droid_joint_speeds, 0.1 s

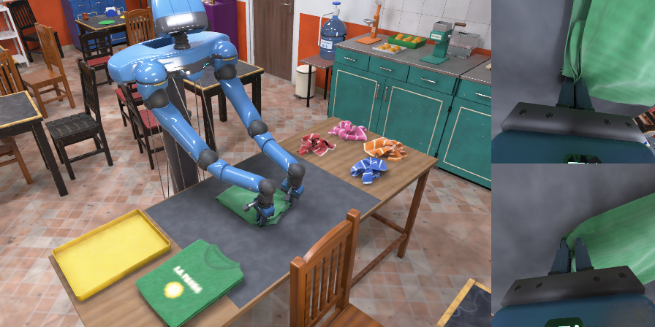R joints -9 45 48 4 -105 -71, 628 -118 833, -21 4 -98, -96 16 21, 14. L joints -14 51 34 -4 -101 114, 622 94 821, -25 14 -96, -95 -20 22, 8. Torso joints 637. Base. Camera 1477 -1022 1981, -60 58 -56, 71 70 -3

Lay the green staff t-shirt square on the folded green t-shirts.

[0.02, 0.02, -0.01, 0.01, -0.02, -0.01, 0.42, 0.00, -0.01, 0.03, 0.00, -0.01, 0.00, 0.94, 0.000, 0.000, 0.000, 0.00]
